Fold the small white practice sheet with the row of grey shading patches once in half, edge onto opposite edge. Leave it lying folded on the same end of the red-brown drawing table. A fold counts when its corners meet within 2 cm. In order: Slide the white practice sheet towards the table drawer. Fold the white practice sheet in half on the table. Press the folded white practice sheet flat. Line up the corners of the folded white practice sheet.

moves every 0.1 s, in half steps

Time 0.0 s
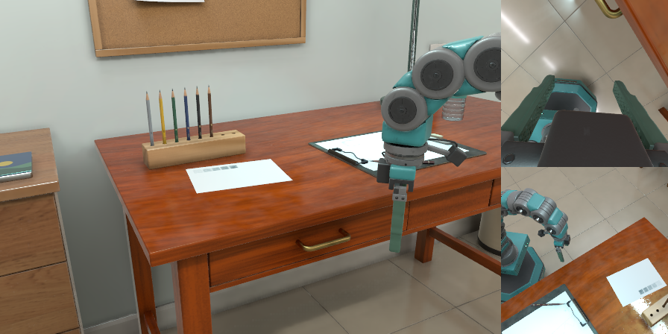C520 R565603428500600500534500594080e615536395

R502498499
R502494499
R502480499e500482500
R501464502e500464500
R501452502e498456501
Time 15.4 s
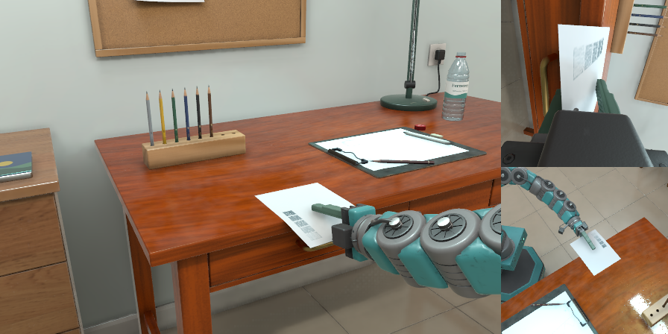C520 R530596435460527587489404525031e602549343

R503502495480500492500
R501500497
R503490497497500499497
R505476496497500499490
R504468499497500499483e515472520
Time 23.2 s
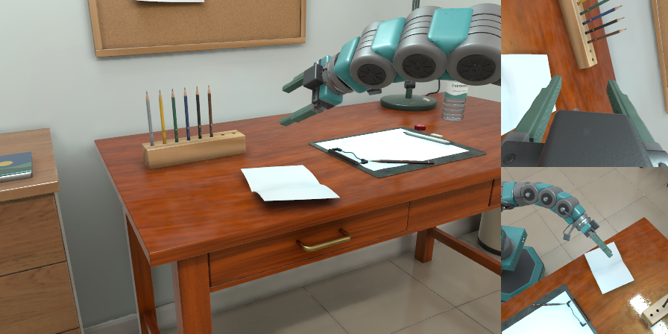C520 R517550469445547569511422562062e611524397

hold
R503498501
hold
hold
hold
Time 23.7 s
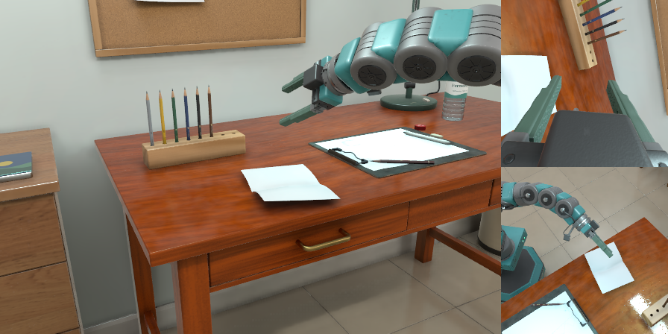C520 R517551469444547569511422562062e612524397

hold
hold
R494512521489490506495
R487526542479478513489
R484530554474476515500
R485532549475476513487
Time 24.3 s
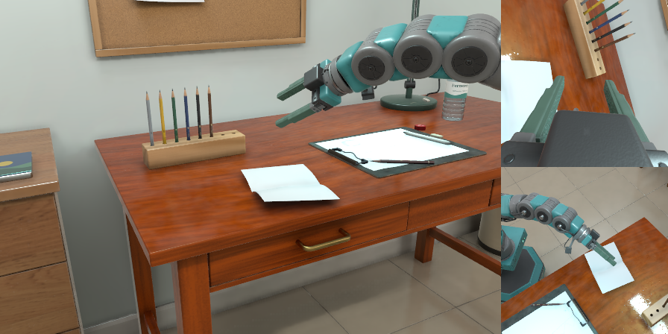C520 R514555476433551554507432573051e614530410

R486530545478480510500
R488524540482484508500e465546539
R490522533483484506494e458544533
R491520529485486505500e450546534
R489516525487488504500e450548538
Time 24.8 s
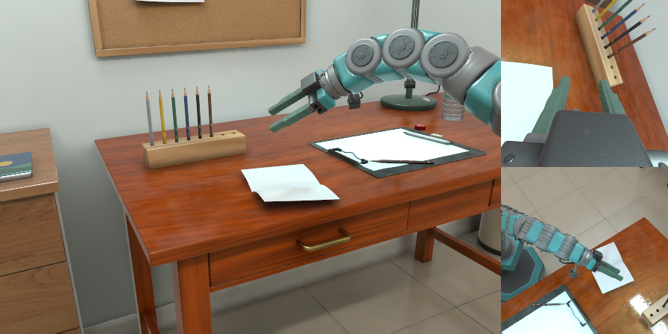C520 R510563487423555532498447585040e604543422

R489516523486488503500
R488516521486488503495
R489522518487488500500
R494526515487488500500
R494528515487490500500
